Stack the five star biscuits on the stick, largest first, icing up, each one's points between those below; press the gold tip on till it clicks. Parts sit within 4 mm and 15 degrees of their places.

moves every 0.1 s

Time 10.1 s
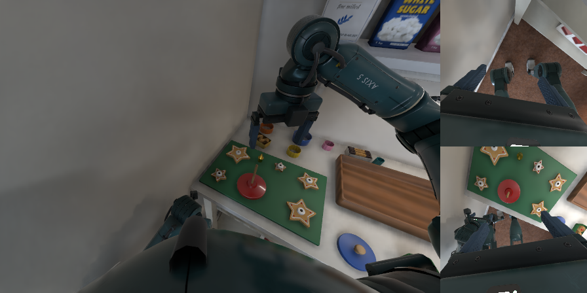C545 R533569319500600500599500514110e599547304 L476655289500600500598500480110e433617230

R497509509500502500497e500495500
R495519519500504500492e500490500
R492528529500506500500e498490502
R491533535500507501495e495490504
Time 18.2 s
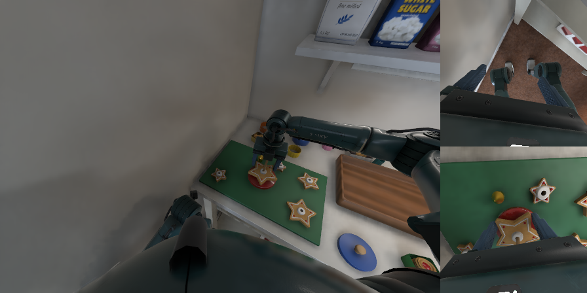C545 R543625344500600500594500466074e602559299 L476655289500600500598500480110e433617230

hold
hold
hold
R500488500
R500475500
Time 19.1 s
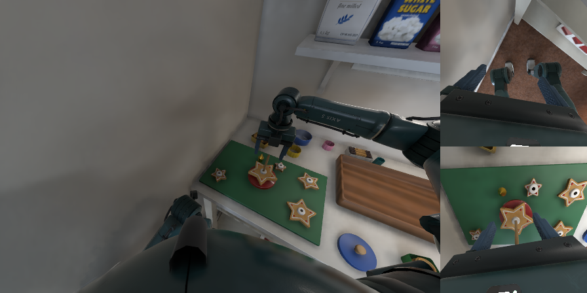C545 R544605343500600500594500466078e605551299 L476655289500600500598500480110e433617230

R513464477
R519478466500500500485e524488477
R522496459e526492471
R522511458499500500490e526498467
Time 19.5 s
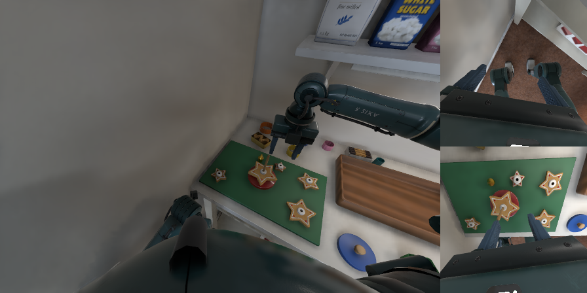C545 R549595333499600501594501466059e614547290 L476655289500600500598500480110e433617230

R521524460e524501466
R519531464499500500493
R517536468
R516538469500500500493
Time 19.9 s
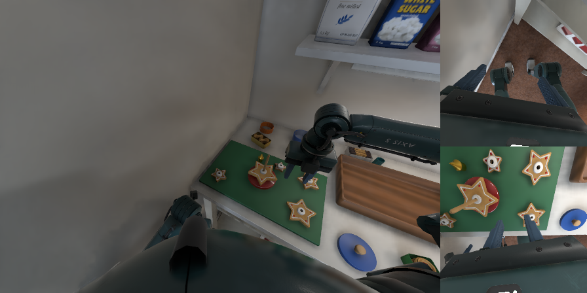C545 R559607315500600500594500466044e623547276 L476655289500600500598500480110e433617230

R516539470
R515537472500500500497
R512531477
R509523482
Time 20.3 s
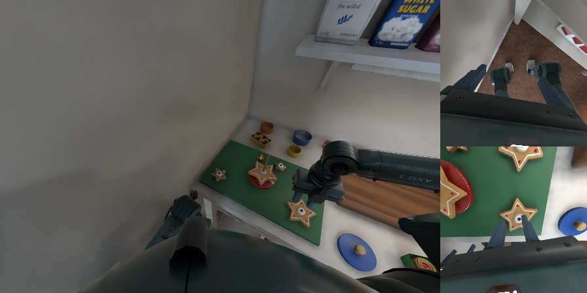C545 R564621304500600500594500466033e627547266 L476655289500600500598500480110e433617230

R505512490
R502504497
hold
hold
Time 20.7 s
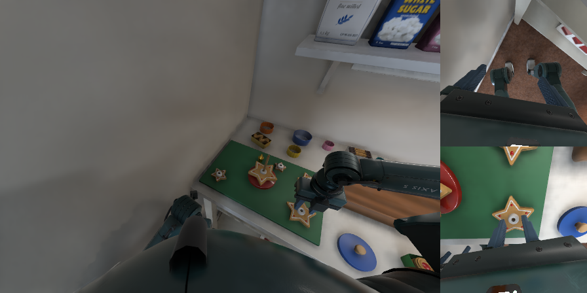C545 R566625300500600500594500466033e628547264 L476655289500600500598500480110e433617230

R499505499
R498510499500500499495
R499510499
R500506500500500500500
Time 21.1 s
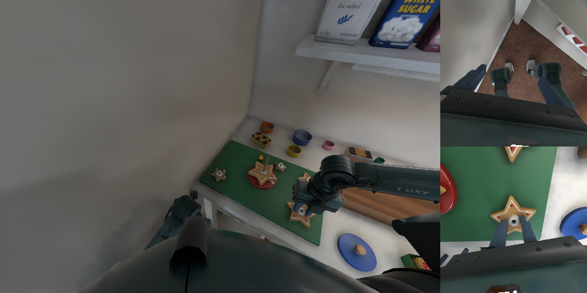C545 R566629300501600500594500466028e627549266 L476655289500600500598500480110e433617230

R500503500500500501495
hold
R500500500500500500495
hold
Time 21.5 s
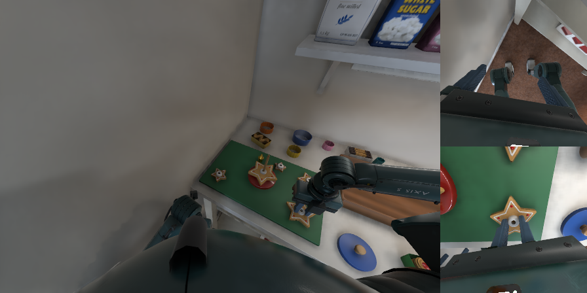C545 R566629300500600500594500467023e627549266 L476655289500600500598500480110e433617230

R500500500500500500495
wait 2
R500486500
R501470500
R501455500
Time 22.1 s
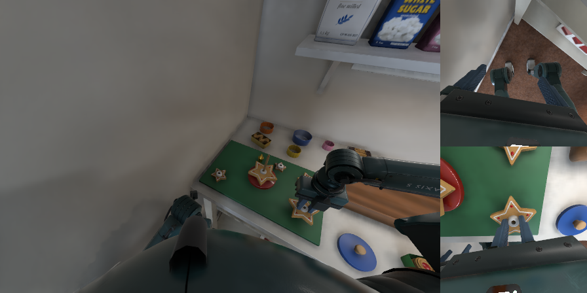C545 R566623300500600500594500466023e628547264 L476655289500600500598500480110e433617230

R500447501500499499500
R497445506
R493448514499498500500
R487458528499496500500
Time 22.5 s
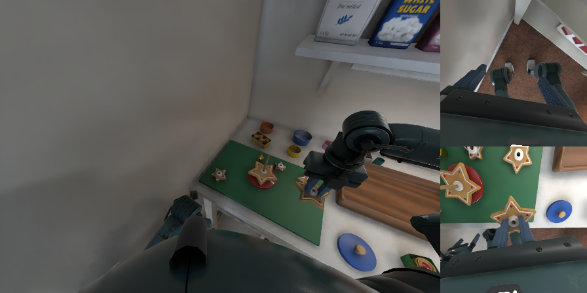C545 R564599304500600500595500469023e628543264 L476655289500600500598500480110e433617230

R481471541499495500500e483502545
R477485549500495500500
R477494550501495500500
R479499543501496500500
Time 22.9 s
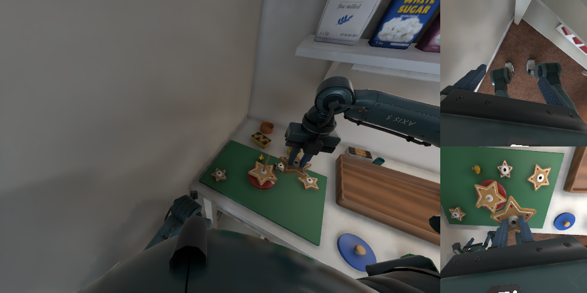C545 R555593324500600500597500476023e619545282 L476655289500600500598500480110e433617230

R484500534500497500500
R491501519
hold
R500500500501500500500
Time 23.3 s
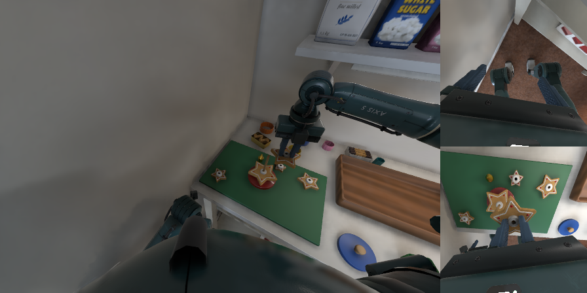C545 R552593331500600500597500477023e614546290 L476655289500600500598500480110e433617230

hold
R498500501
R486501507
R474501512
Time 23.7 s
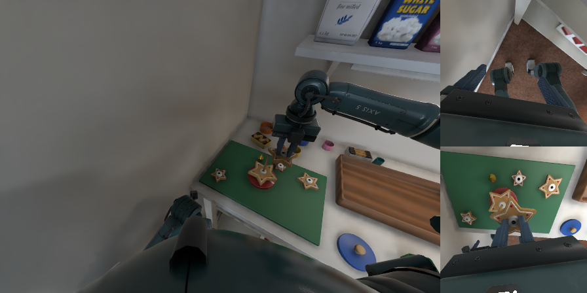C545 R548593333500600500597500477023e612547292 L476655289500600500598500480110e433617230

R473501512
R480502509
R489504505
R495506503
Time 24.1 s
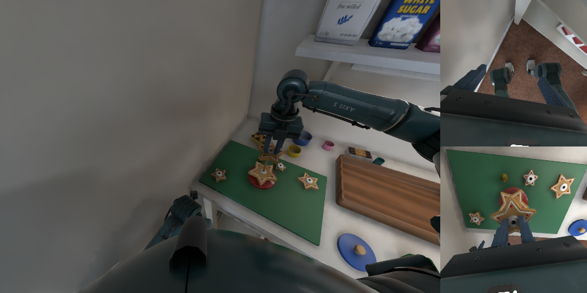C545 R541594336501600500597499477023e605548299 L476655289500600500598500480110e433617230

R499506501
R500506500
R500506500
R500505500
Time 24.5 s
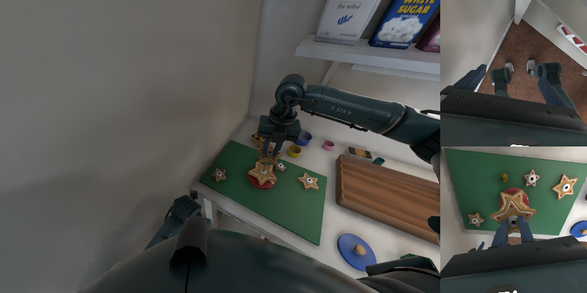C545 R540597336500600500597500477023e605549299 L476655289500600500598500480110e433617230

hold
hold
hold
R500511500
R500522500
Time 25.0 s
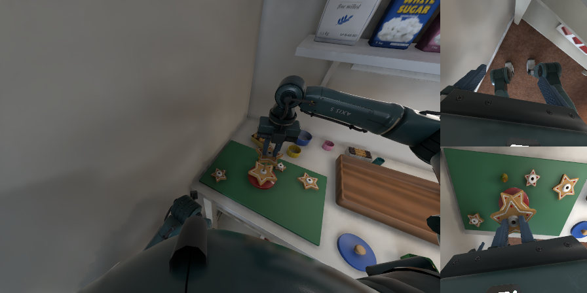C545 R540599336500600500597500477023e605550299 L476655289500600500598500480110e433617230

R500533500
R500537500
R500534500
R499528500
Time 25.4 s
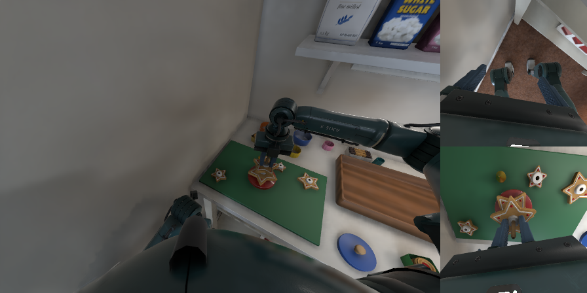C545 R541613336501600500597499477023e605555298 L476655289500600500598500480110e433617230

R499517500
R500509500500500500514
R500503500500500500513
R500501500
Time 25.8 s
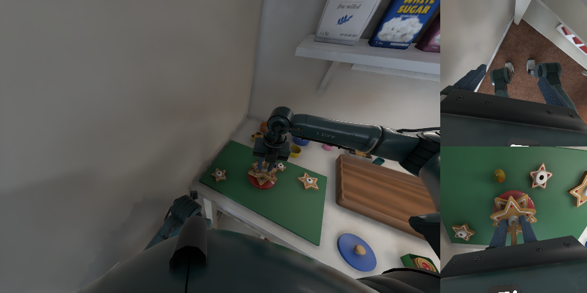C545 R540618336501600500597499478033e604557298 L476655289500600500598500480110e433617230

hold
hold
hold
R500487500
R500473500
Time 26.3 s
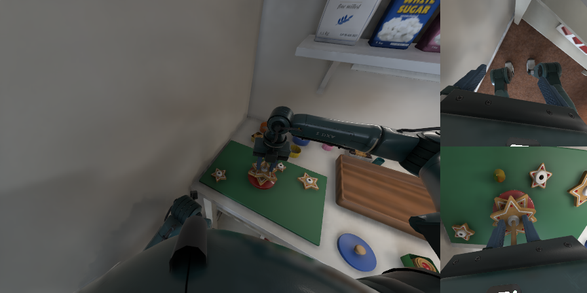C545 R541618336501600500597499478036e604557298 L476655289500600500598500480110e433617230

R500459500
R502452499
R510453498
R520464497e514481490
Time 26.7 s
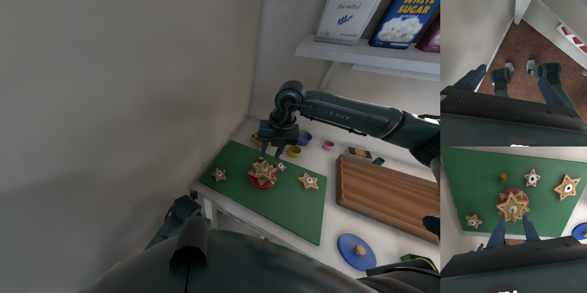C545 R541600336500600500597500478036e606550298 L476655289500600500598500480110e433617230

R531490496500500500500
R538518495500500500503
R541533494
R541535494500500500495
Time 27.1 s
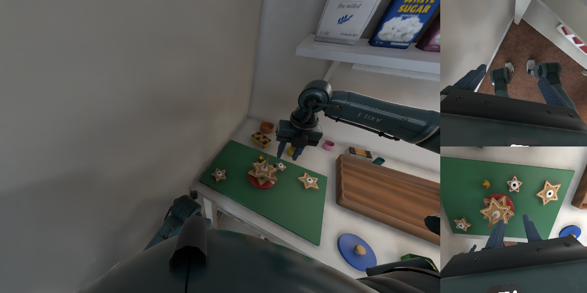C545 R557601334500600500597500478039e616548287 L476655289500600500598500480110e433617230

R540535495
R540536495
R540536495
R539533495
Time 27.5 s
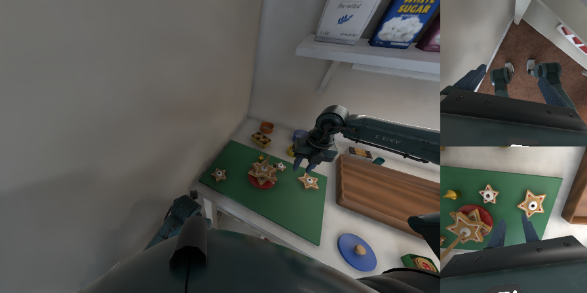C545 R572615331500600500597500478034e623549276 L476655289500600500598500480110e433617230

R533527495
R524521496
R513512498
hold
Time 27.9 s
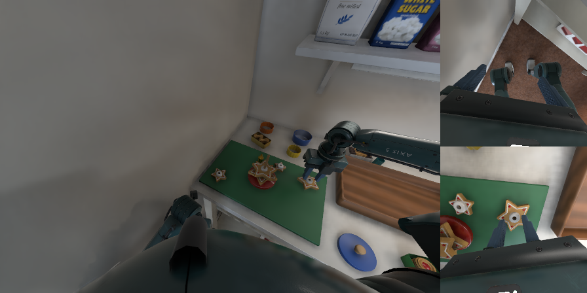C545 R584626329500600500597500478034e625549270 L476655289500600500598500480110e433617230

hold
hold
hold
R501504501
R501509501500500500495
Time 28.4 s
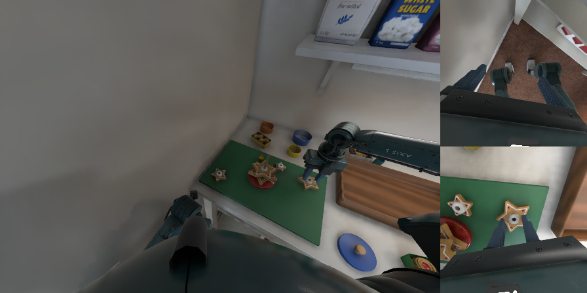C545 R585627330500600500597500478034e625549270 L476655289500600500598500480110e433617230

R501510500
R500507500500500500495
R500504500500500500495
R500501500500500500495
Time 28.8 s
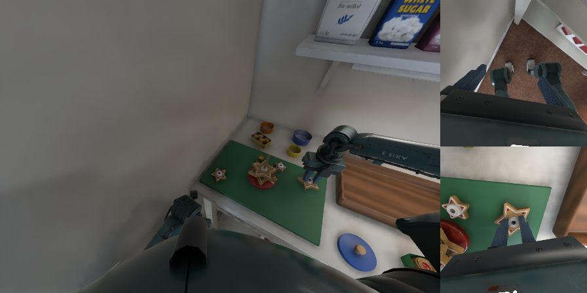C545 R585629330500600500597500477024e625550271 L476655289500600500598500480110e433617230

R500500500500500500495
hold
R500500500500500500495
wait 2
R500488500
R500474500
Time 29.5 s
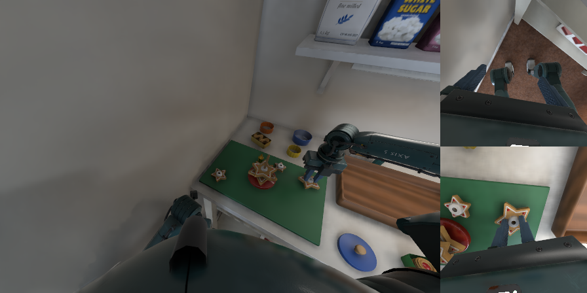C545 R585626330500600500597500478023e625550271 L476655289500600500598500480110e433617230

R500460500500499500500
R500453500500498500500
R497449501500497500500
R493451502499496500500
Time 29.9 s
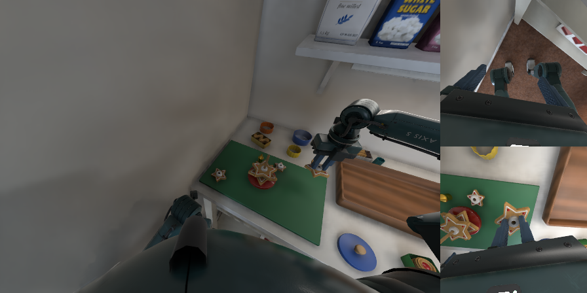C545 R584606330500600501598500481023e627545268 L476655289500600500598500480110e433617230

R481456505499494500500
R469465508500491500500e489495526
R459478511500489500500e483499534
R454489513500489500500
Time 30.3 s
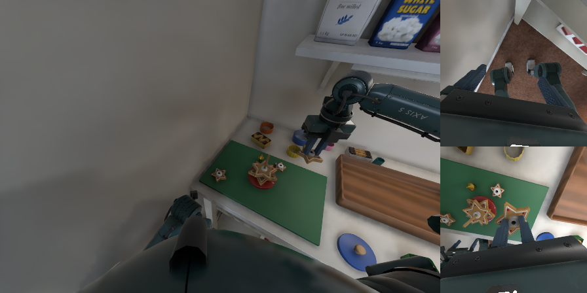C545 R570593334500600500600500494023e623544277 L476655289500600500598500480110e433618230

R451497513500488500500
R453499514500488500500
R460499512500490500500
R470500508500493500500
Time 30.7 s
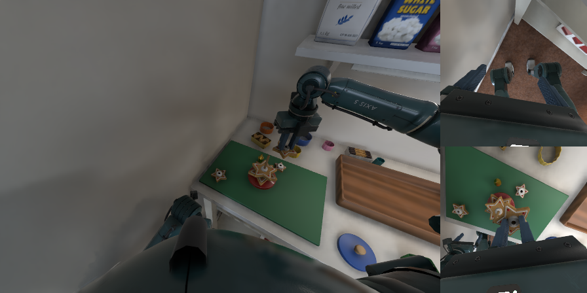C545 R552593339501600500600500510023e612547292 L476655289500600500598500480110e433617230

R484500504
R495500501
hold
hold
hold
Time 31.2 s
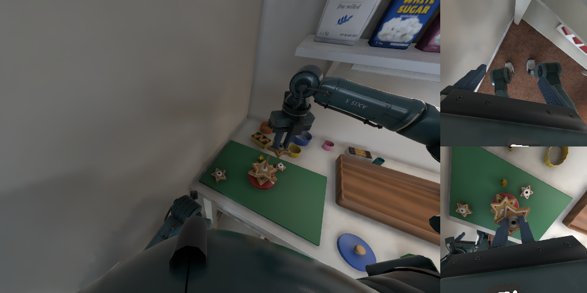C545 R549593340500600500599500511023e609547295 L476655289500600500598500480110e433617230

R488502495
R477503491
R476504491500499500500
R485504494
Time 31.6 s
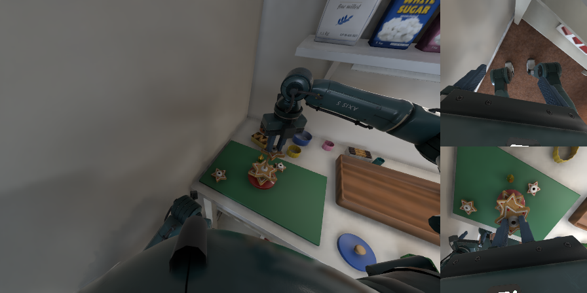C545 R542594337500600500599500512023e606548298 L476655289500600500598500480110e433617230

R493505497500500501500
R498507499
R499508500
R500507500
